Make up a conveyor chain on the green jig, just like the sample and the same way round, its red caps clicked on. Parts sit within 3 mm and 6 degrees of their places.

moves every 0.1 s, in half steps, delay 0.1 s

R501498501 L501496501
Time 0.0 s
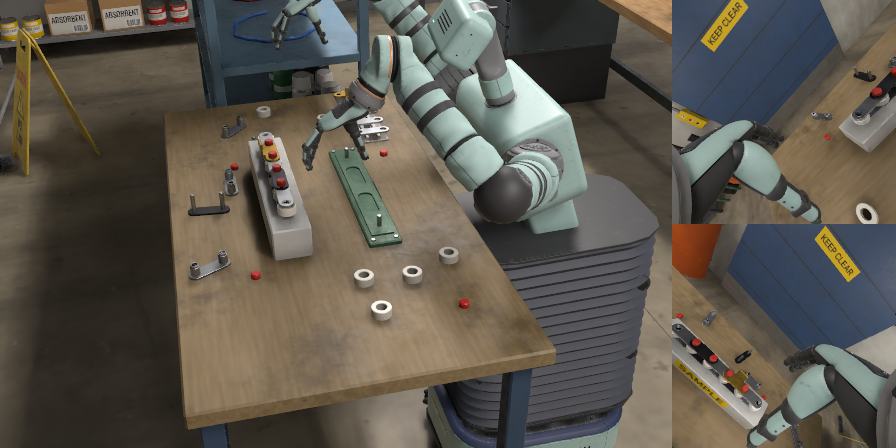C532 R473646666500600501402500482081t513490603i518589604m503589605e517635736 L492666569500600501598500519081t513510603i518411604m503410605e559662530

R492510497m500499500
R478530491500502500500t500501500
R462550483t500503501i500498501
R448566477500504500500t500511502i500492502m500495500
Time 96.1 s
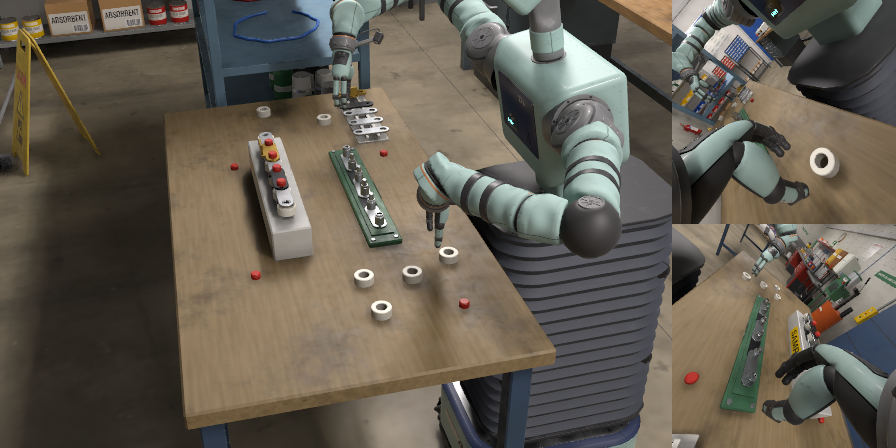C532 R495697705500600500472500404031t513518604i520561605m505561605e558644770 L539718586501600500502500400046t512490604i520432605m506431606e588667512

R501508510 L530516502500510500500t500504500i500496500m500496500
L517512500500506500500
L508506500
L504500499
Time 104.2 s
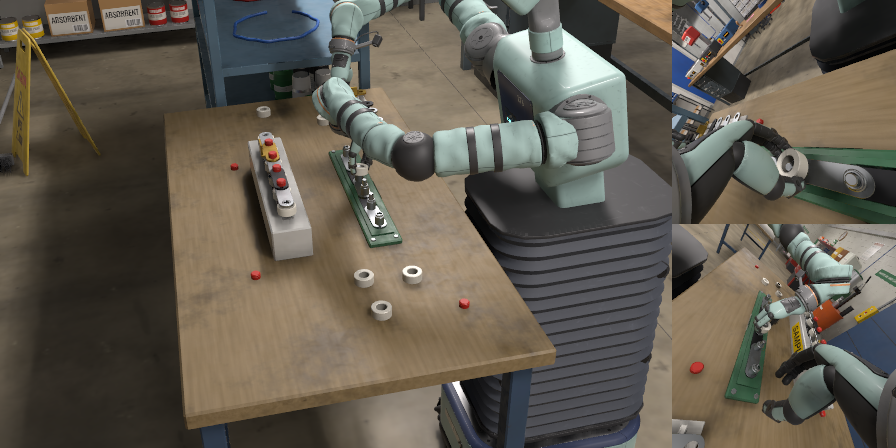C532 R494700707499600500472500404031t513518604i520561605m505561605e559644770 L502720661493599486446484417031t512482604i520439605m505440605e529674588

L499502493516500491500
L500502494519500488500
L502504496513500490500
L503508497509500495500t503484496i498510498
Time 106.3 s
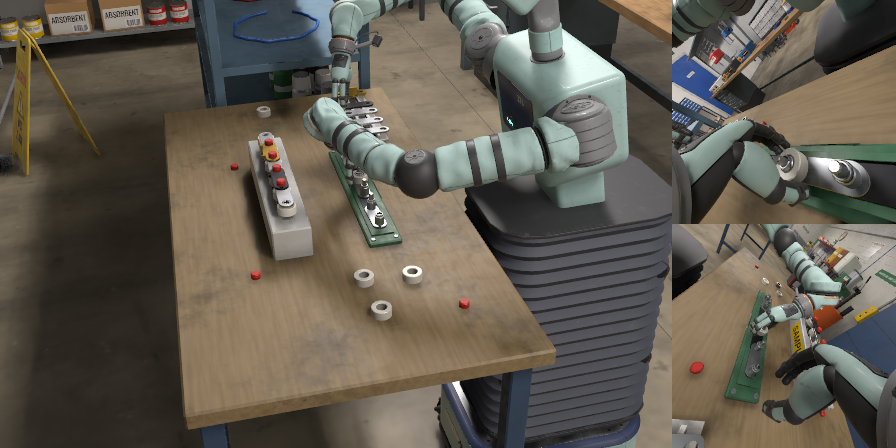C532 R494700707499600500472500404031t513518604i520561605m505561605e559644770 L501724660503600500445501416050t513492604i520430605m505430605e530682585

hold
Lm500500501
L503492497
L503474497
L502452496
L505442485500496500500
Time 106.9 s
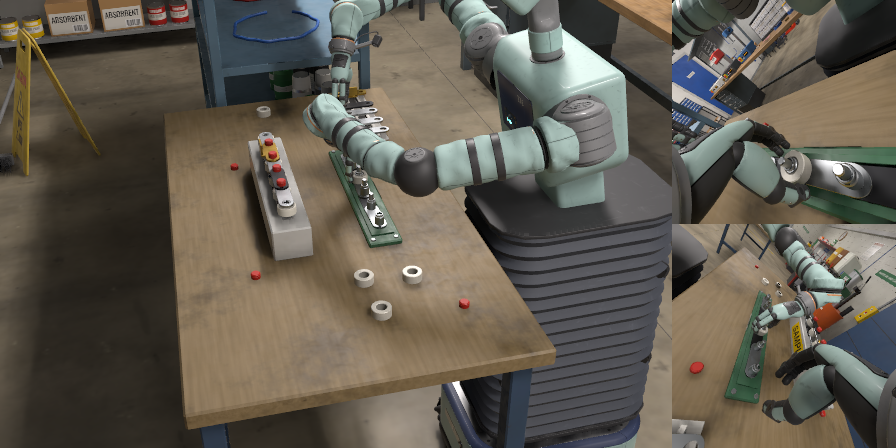C532 R494700707499600500472500404031t513518604i520561605m505561605e559644770 L501721660503600500445501416050t512492604i520430605m505430606e530681585

L509444469500492500500t500501500m500499500
L517460443500486500500e504480428
L522478416500480500500i500499500
L526492402501476499500
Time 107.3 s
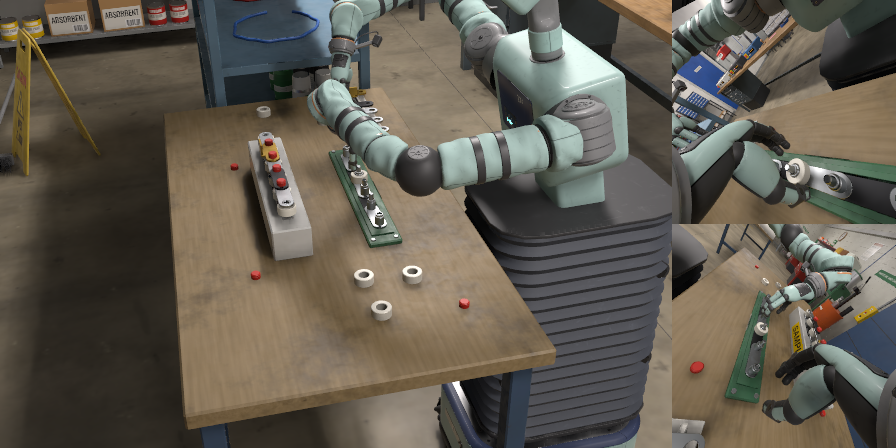C532 R494700708499600500472500404031t513518604i520561605m505561605e559644770 L503711651502600500452501412051t512492604i520429605m505429606e530675575

L526500396501474499500
L527504398500474500500
L530504400499476499500t500501500m500499500
L530504400499476499500
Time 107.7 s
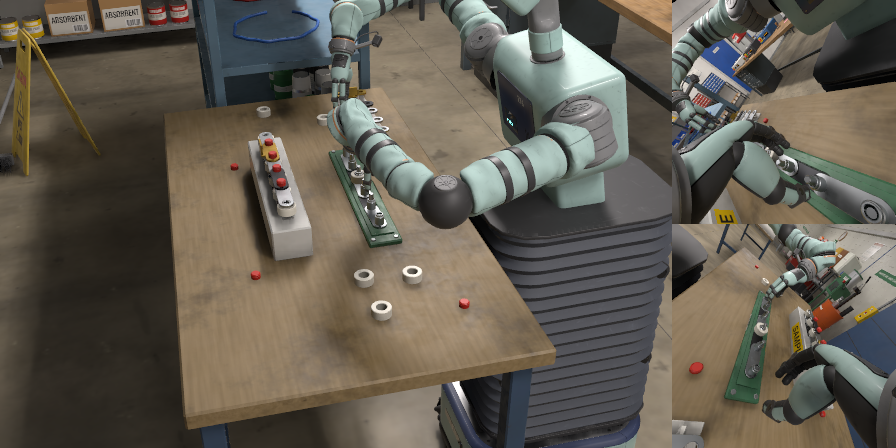C532 R494700707499600500472500404031t513518604i520561605m505561605e559644770 L509711629501600501470501405051t512493604i520429605m505429606e538677550

L528506399499476499500i500499500
L530506398499476499500
L531506396499476499500
L530510398499476499500
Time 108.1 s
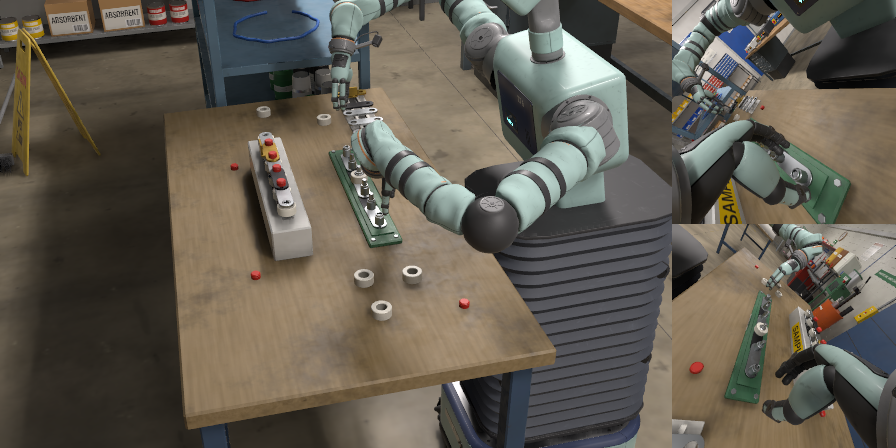C532 R494700707499600500472500404031t513518604i520561605m505561605e559644770 L516713607501600501489501401053t512493604i520428605m505428606e554676530

L526514399499476499500t500501500i500499500m500499500
L523514407499476499500
L521514417499478499500
L518514428500482500500
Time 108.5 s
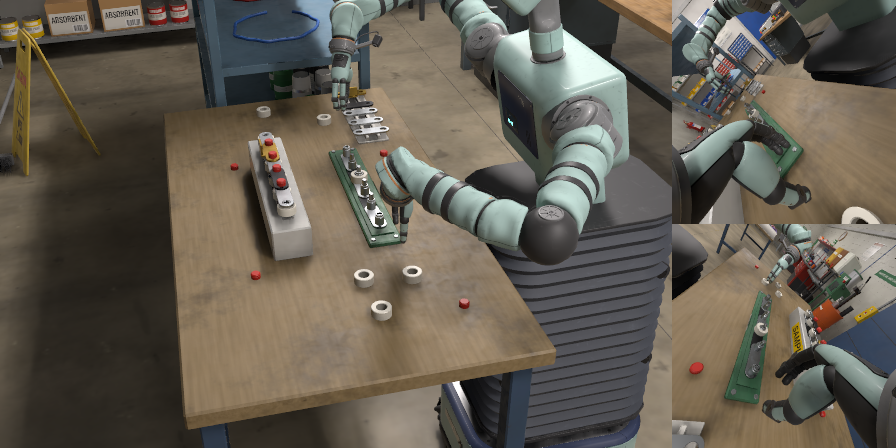C532 R494699707499600500472500404031t513518604i520561605m505561605e559644770 L521716586501600501507501400054t512494604i520427605m506427606e574673517

L516516438500484500500
L513516449499488499500
L511514459497492500500
L508514473499494501500
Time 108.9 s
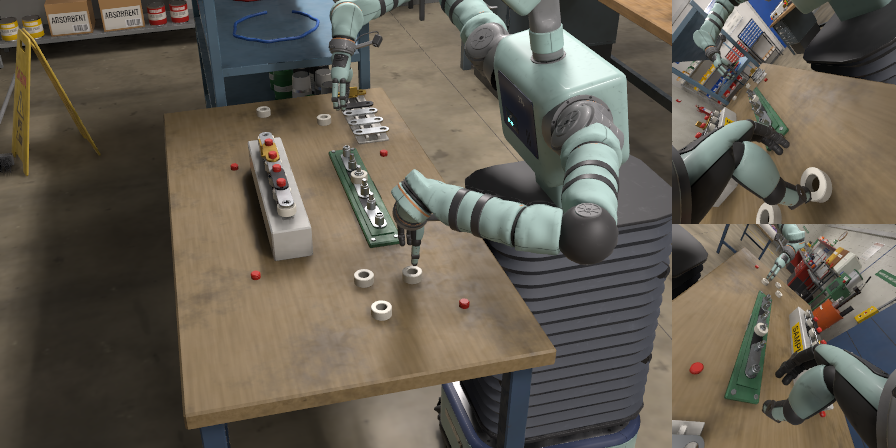C532 R494699707499600500472500404031t513518604i520561605m505561605e559644770 L524720574501600501518501402054t512494604i520427605m506427606e587670512

L506512486500496500500
L503506494
hold
hold
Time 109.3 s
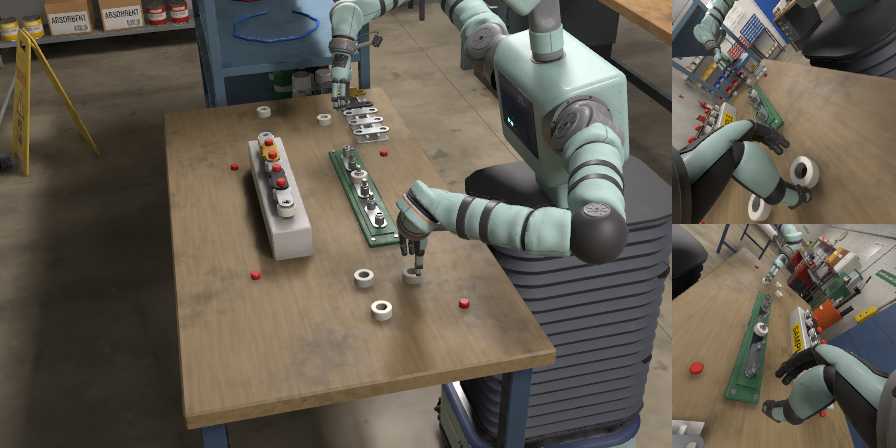C532 R494699707499600500472500404031t513518604i520561605m505561605e559644770 L525722571501600501520501402054t512494604i520427605m506427606e591670511

hold
L503504500t500499500m500501500
L501512499t501495500i500502500m500503499
L500520500t500498500m500502500
L501526501t500496500m500502500
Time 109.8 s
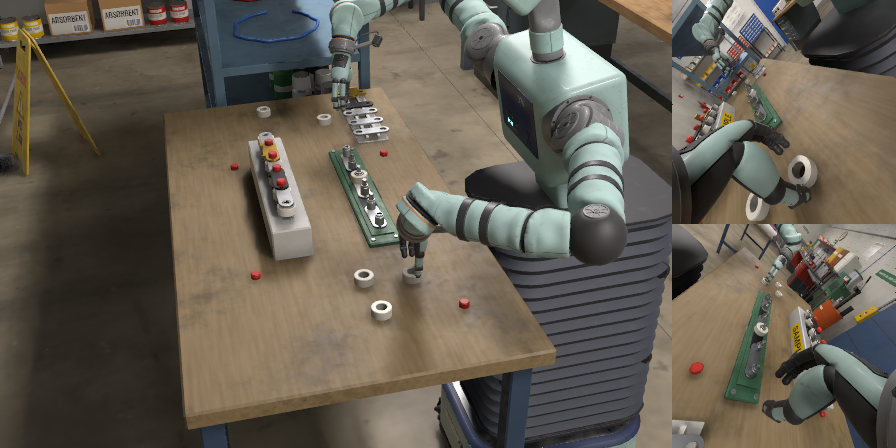C532 R494699707499600500472500404031t513518604i520561605m505561605e559644770 L525724571501600501520501402052t513493604i520427605m505428605e590671511

L503524500t500490500i499505500m500505500
L501516499t500498500i500501500m500501500
Lt500502500i500501500
hold
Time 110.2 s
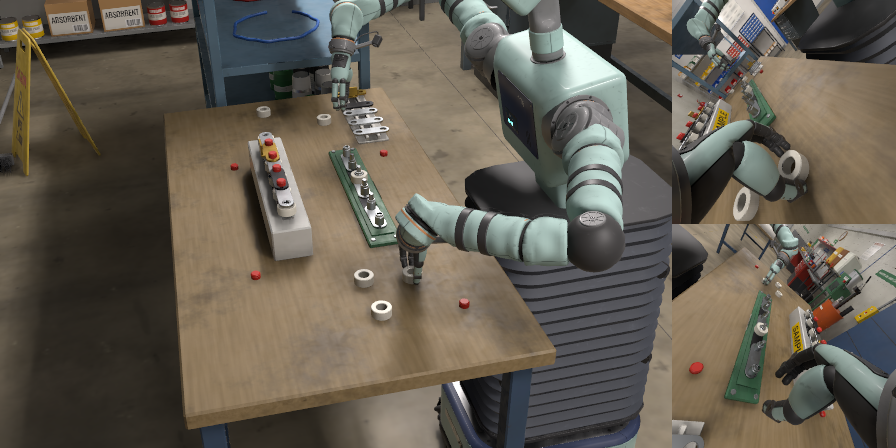C532 R494700707499600501472500404031t513518604i520561605m505561605e559644770 L525729571501600501520501402042t513486605i520431605m505432605e590674512

Lt500498500i500503500m500503500
Lt500496500i500505500m500505500
Lt500495500i500505500m500505500
L503498500t500496500i500505500m500505500
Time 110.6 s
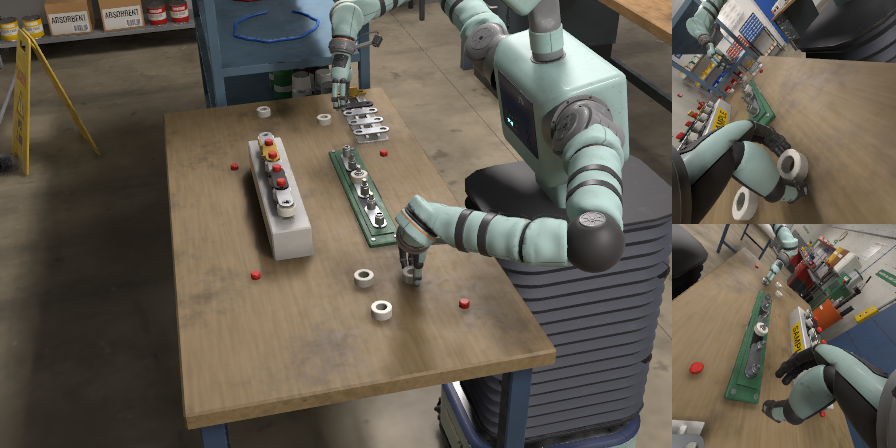C532 R494700707499600501472500404031t513518604i520561605m505561605e559644770 L525729571501600501520501402041t513487605i520433605m505433605e590674512

Lt500496500i500505500m500505500
Lt500496500i500505500m500505500
Lt500500499i500501500m500501500
Lt500493499i500503499m500502499
